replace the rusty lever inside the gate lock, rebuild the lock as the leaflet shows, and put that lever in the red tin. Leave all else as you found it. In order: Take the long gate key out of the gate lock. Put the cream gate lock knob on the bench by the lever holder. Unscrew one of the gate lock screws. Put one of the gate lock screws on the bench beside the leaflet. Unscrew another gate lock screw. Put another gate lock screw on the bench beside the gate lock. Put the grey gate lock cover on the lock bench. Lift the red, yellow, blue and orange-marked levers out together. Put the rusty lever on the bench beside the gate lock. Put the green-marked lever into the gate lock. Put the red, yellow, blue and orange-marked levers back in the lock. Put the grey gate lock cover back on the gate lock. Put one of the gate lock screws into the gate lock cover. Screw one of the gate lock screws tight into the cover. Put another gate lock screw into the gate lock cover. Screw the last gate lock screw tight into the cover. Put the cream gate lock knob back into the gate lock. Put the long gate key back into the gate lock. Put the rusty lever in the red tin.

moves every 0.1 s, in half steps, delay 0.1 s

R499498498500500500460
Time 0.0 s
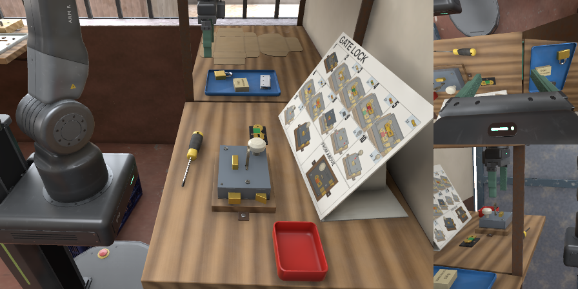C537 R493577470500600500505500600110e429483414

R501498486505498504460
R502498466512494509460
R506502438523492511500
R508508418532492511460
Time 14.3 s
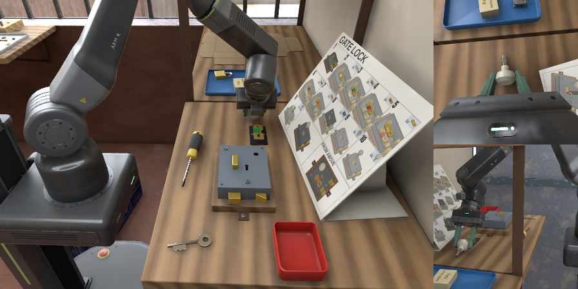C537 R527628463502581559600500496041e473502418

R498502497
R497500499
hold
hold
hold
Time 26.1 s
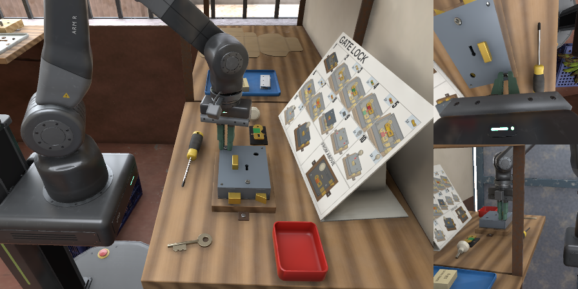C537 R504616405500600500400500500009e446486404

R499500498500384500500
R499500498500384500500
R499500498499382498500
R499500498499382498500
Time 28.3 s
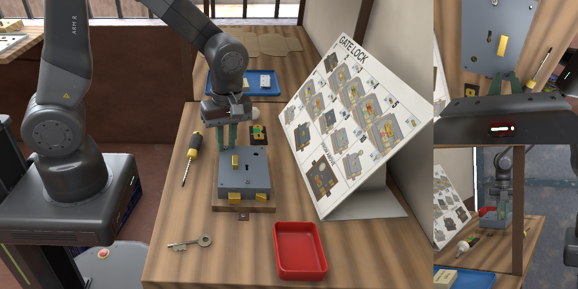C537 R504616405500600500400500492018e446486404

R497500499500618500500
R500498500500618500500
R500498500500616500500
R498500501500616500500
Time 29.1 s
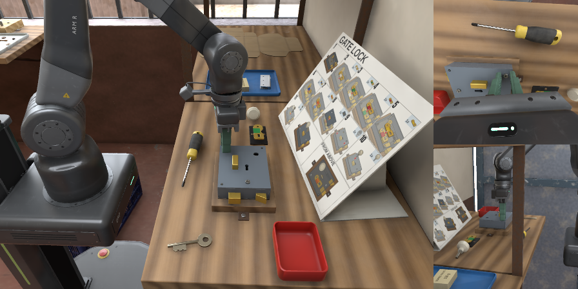C537 R504617405500600500514500599018e446486404

R500500500502616499500
R500500500502618499500
R497500499500618500500
R497498499500616500500
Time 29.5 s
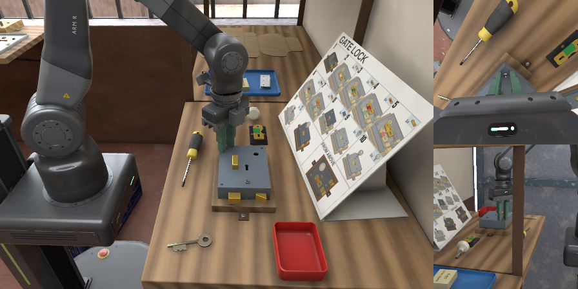C537 R504617405500600500586500551018e446486404

R498498501500608500482
R500500500500572500500
R499500498500530500500
R499500498502508499500
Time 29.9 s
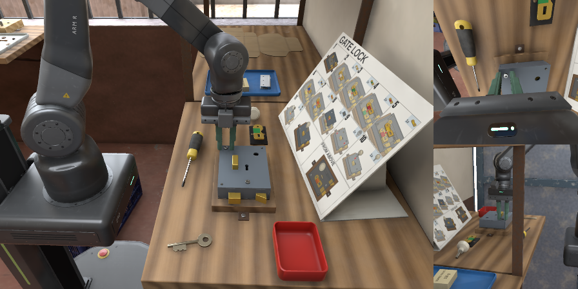C537 R504617405500600500599500489017e446486404

hold
hold
hold
hold
R499500498500450500500
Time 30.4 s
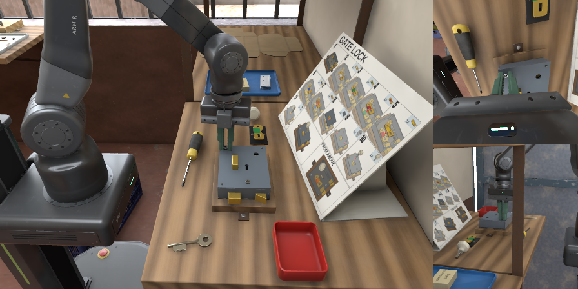C537 R504616405500600500599500487009e446486404

R499500498500400500500
R499500498500384500500
R499500498499384498500
R499500498499384498500
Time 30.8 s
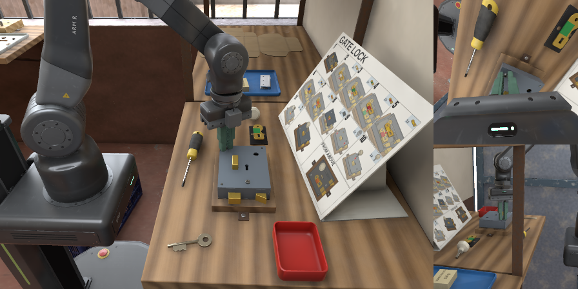C537 R504616405500600500577499563009e446486404

R499500498500382500500
R499500498498382501500
R499500498500384500500
R499500498500384500500
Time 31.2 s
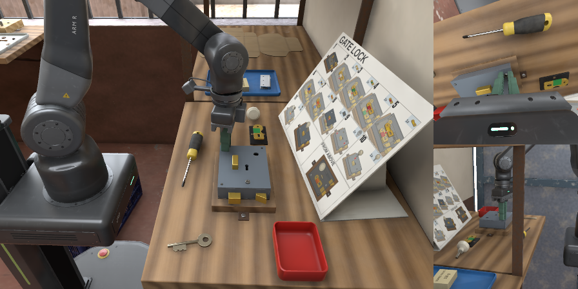C537 R504616405500600500499500600009e446486404

R499500498499382498500
R499500498499382498500
R499500498500384500500
R499500498500384500500
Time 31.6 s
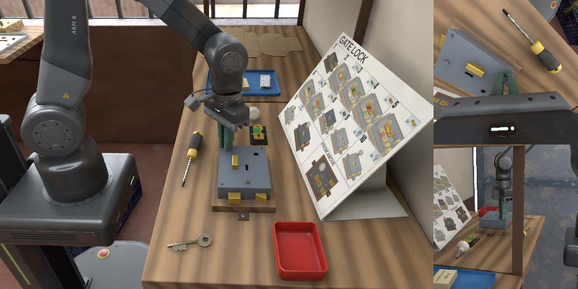C537 R504616405500600501421500562009e446486404

R499500498499382498500
R499500498499382498500
R499500498500384500500
R499500498500384500500
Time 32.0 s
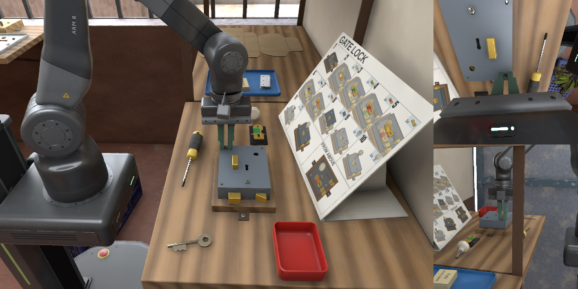C537 R504616405500600500403500478009e446486404

R499500498499382498500
R499500498499382498500
R499500498500382500500
R499500498500384500500
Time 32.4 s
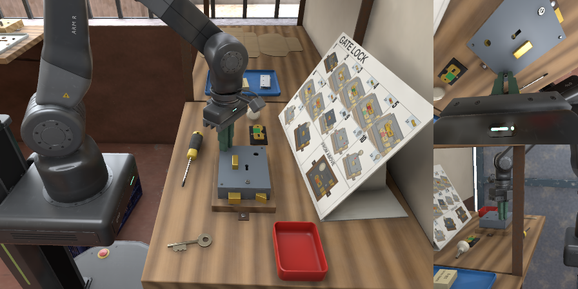C537 R504616405500600500457500410009e446486404

R499500498500392500510
R499500498500428500509
R499500498500470500500
R499500498500492500500
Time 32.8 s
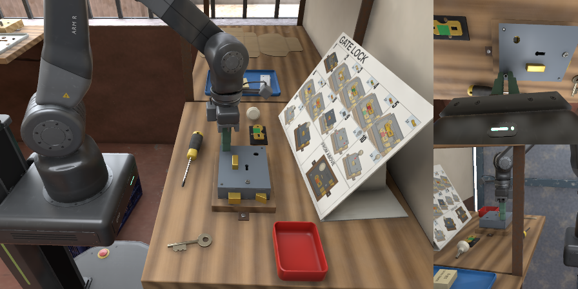C537 R504616405500600500510500401009e446486404

hold
hold
hold
hold
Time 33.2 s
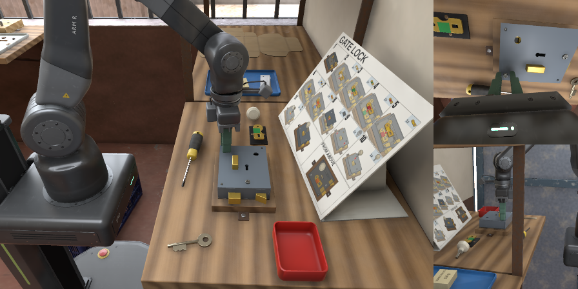C537 R504616405500600500511500401018e446486404

hold
R498498501499550498500
R498498501500598500500
R500498500500614500500
R499500498500618500500
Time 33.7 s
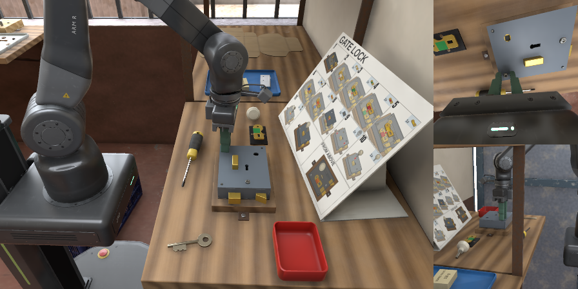C537 R504616405500600500464500407018e446486404

R497500499500618500500
R499500498500618500500
R500498500500616500500
R500498500500616500500
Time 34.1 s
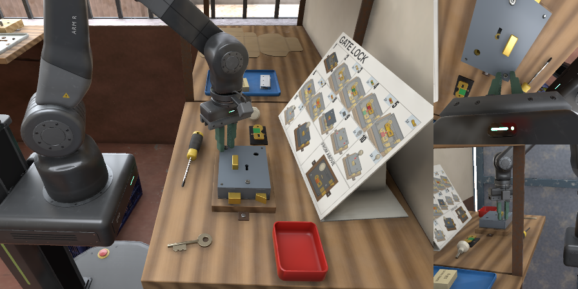C537 R504616405500600500405500470018e446486404

R498500501500618500500
R497500499500618500500
R499500498500616500500
R499498498500616500500
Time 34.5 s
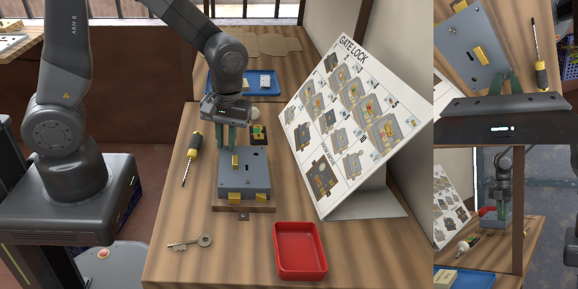C537 R504616405500600500417500556018e446486404

R500498500500618500500
R498500501500618500500
R497500499500616500500
R499500498500616500500
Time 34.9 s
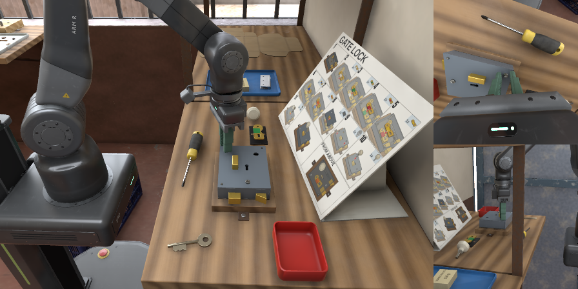C537 R504616405500600500492500600018e446486404

R500498500500618500500
R500498500500618500500
R497500499500616500500
R497500499502616499500
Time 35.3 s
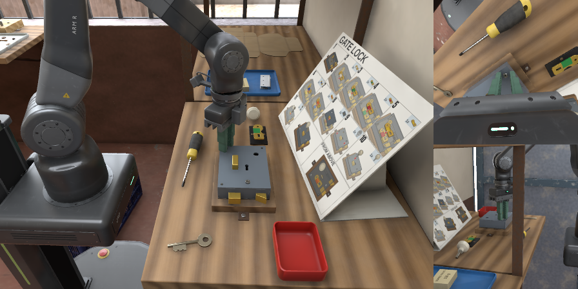C537 R504616405500600500573500569018e446486404

R499500498502618499500
R499498498500618500500
R500498500500618500500
R498500501500616500500
